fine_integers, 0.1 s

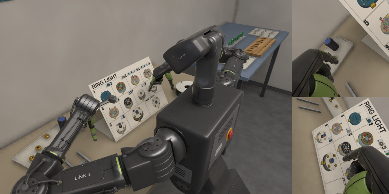R 329 -225 1041, 0 1 -100, 71 71 1, 72, tips 15 -12 123, 15 105 124, 7 44 75, -10 40 67, -21 39 59. L 429 159 991, 0 -1 -100, -97 26 -1, 72, tips 15 13 123, 16 -105 124, 6 -43 75, -10 -40 66, -21 -39 60. Base. Camera -197 551 1614, 52 -65 -55, -79 -61 -2
32882,-22497,104102,-11975,-28966,-165,7159,1529,-1201,12298,1488,10539,12359,657,4375,7487,-1031,3988,6650,-2107,3872,5939,42863,15882,99143,19107,-24921,135,7185,1484,1255,12271,1564,-10524,12351,596,-4336,7466,-1018,-3988,6568,-2142,-3869,5957,0,0,0

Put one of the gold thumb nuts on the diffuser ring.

32905,-22397,104119,-11990,-28948,-148,7167,1583,-1212,12294,1474,10567,12421,659,4375,7476,-1035,3994,6651,-2094,3871,5931,42873,15948,99119,19080,-24924,159,7177,1571,1196,12293,1510,-10554,12340,595,-4334,7454,-1021,-3979,6566,-2125,-3871,5964,324,2486,199
